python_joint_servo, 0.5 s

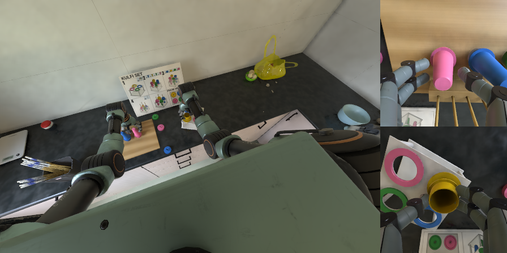R joints 27 -10 67 -9 -93 -91, 566 -160 127, 2 -1 -100, -8 100 -1, 33, tips 0 -27 145, 12 24 147, -12 23 147. L joints 37 -4 44 -3 -81 -87, 594 197 84, 0 0 -100, 0 100 0, 40, tips 0 29 146, 12 -28 147, -12 -28 147. Torso joints 939. Base. Head -20 61. Camera 117 -22 832, 45 -16 -88, -33 -94 0
right.servo_j([0.474, -0.168, 1.164, -0.157, -1.615, -1.583])
right.gripper.move(0.033)
right.move_thumb(0.000, -0.027, 0.145)
right.move_index(0.012, 0.024, 0.147)
right.move_middle(-0.012, 0.023, 0.147)
left.servo_j([0.639, -0.072, 0.771, -0.057, -1.412, -1.520])
left.gripper.move(0.040)
left.move_thumb(0.000, 0.029, 0.146)
left.move_index(0.012, -0.028, 0.147)
left.move_middle(-0.012, -0.028, 0.147)
torso.move(0.939)
base.move(0.000, 0.000, 0.000)
head.move(-0.340, 1.070)

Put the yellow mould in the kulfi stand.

right.servo_j([0.473, -0.165, 1.127, -0.154, -1.577, -1.579])
right.gripper.move(0.019)
right.move_thumb(0.000, -0.016, 0.142)
right.move_index(0.012, 0.015, 0.145)
right.move_middle(-0.012, 0.015, 0.145)
left.servo_j([0.640, -0.071, 0.769, -0.056, -1.409, -1.520])
left.move_middle(-0.012, -0.027, 0.146)
